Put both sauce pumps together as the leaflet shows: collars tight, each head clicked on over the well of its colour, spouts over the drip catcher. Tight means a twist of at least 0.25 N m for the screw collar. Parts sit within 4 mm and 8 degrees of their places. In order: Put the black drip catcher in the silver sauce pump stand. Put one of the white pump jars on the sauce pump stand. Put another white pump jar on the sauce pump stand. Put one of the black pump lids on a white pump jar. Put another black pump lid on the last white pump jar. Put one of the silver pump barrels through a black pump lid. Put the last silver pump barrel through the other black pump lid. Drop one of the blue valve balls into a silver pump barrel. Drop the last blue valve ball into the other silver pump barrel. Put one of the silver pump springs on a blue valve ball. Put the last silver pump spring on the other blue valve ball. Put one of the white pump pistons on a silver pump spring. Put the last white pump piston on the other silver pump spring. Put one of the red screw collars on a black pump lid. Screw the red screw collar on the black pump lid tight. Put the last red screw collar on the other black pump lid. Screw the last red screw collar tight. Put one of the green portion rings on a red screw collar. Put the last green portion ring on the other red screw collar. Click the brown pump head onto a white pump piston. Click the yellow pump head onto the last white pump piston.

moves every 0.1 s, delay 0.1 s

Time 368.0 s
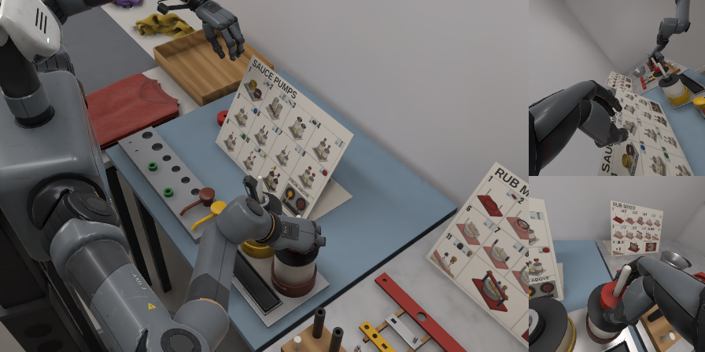C547 R522727418504592539600500490051t517512624i527580624m506580624r486543556e475658317 L481687537526594477428535560034t516479624i526428625m506428625r487460566e367661547

Rt500504500i500498500m500498500
Rt500499500i500501500m500501500
Rt500499500i500501500m500501500
Rt500498500i500502500m500502500
Rt500498500i500502500m500502500
Rt500494500i501505500m500506500r500499502
Rt500492500i501509500m500509500r500499505
Rr500499505
Rr500499505
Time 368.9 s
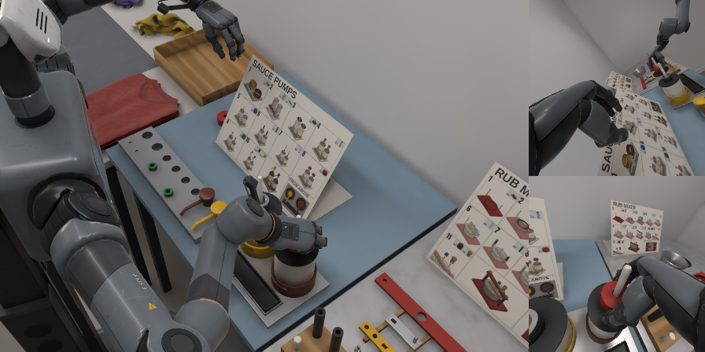C547 R522727418504592539600500490065t517506624i527587625m506588625r487542559e475658317 L481687537526594477428535560034t516479624i526428625m506428625r487460566e367661547

Rr500499505
Rr500499505
hold
hold
R500500500500496500500
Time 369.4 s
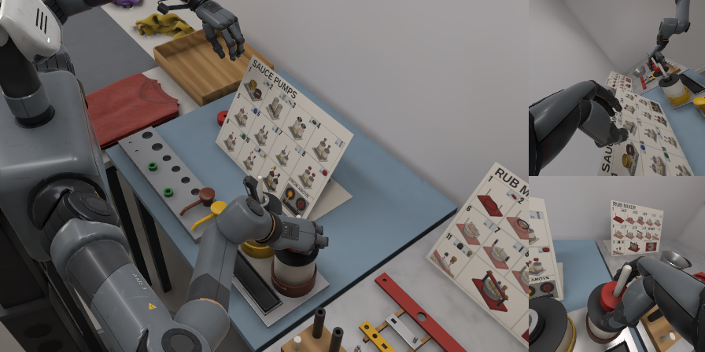C547 R522727418504592539600500490070t517503624i527590624m506590624r487541566e475658317 L481687537526594477428535560034t516479624i526428625m506428625r487460566e367661547

R500500500500492500500
R501500500500488500500
R501500500500484500500
R501499500500482500500
R501500500500482500500
